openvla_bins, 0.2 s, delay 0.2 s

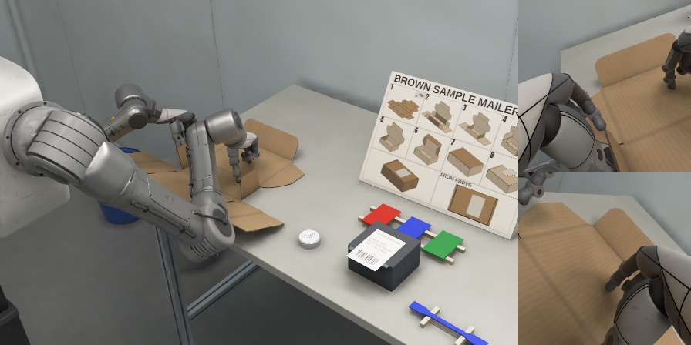R -45 -11 1837, 8 82 57, 36 -56 75, 52, tips 11 4 133, 16 98 135, 7 47 78, -11 44 69. L -189 -75 1898, 36 85 38, -67 52 -53, 12, tips 16 -30 122, 18 -71 124, 7 -47 80, -10 -44 72. Base. Camera 1846, -8 -82 -57

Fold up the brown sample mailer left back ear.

128 128 128 128 128 128 127 128 128 128 128 128 128 128 128 128 128 128 128 140 145 127 130 126 129 30 128 127 128 128 128 128 128 128 128 128 128 128 128 128 128
